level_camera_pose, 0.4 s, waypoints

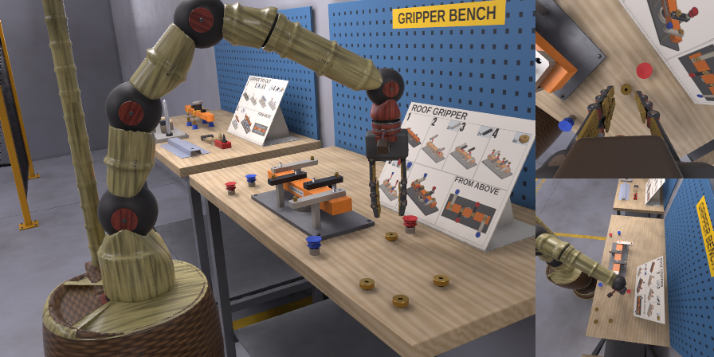R 246 438 1148, 2 100 1, 97 -1 -26, 42. Base. Camera 521, -2 29 96, 100 8 0
R562609537502600501597499474042 B500500500

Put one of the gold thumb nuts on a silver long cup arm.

R562614535500600500597500477042
